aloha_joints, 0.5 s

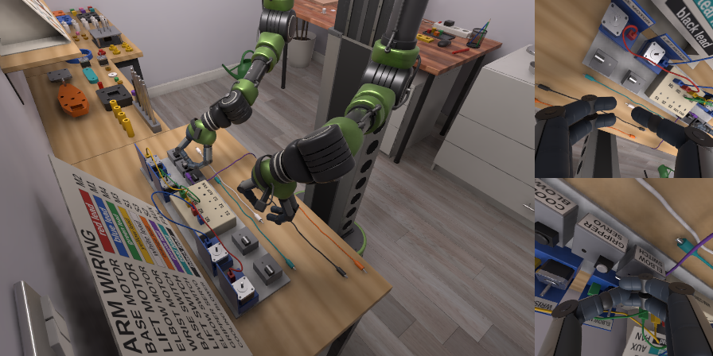R joints -31 -10 84 -66 -54 -55, 490 -94 861, 54 14 -83, -58 78 -24, 0, tips 0 -1 126, 12 3 128, -12 3 129. L joints 22 -4 104 50 -92 103, 463 258 979, 7 -16 -98, 48 -86 18, 17, tips 0 18 130, 12 -17 130, -12 -16 130. Torso joints 795. Base. Camera 722 606 1502, -43 -57 -70, -81 59 2
[0.382, -0.062, 1.820, 0.869, -1.609, 1.802, 0.14, 0.000, 0.018, 0.130, 0.012, -0.017, 0.130, -0.012, -0.016, 0.130, -0.545, -0.178, 1.465, -1.155, -0.949, -0.957, 0.00, 0.000, -0.001, 0.126, 0.012, 0.003, 0.128, -0.012, 0.003, 0.129, 0.795, 0.000, 0.000, 0.000]

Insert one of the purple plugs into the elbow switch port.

[0.382, -0.062, 1.820, 0.869, -1.608, 1.802, 0.14, 0.000, 0.018, 0.130, 0.012, -0.017, 0.130, -0.012, -0.017, 0.130, -0.544, -0.168, 1.425, -1.176, -0.936, -0.923, 0.00, 0.000, -0.005, 0.128, 0.012, 0.005, 0.130, -0.012, 0.005, 0.130, 0.795, 0.000, 0.000, 0.000]
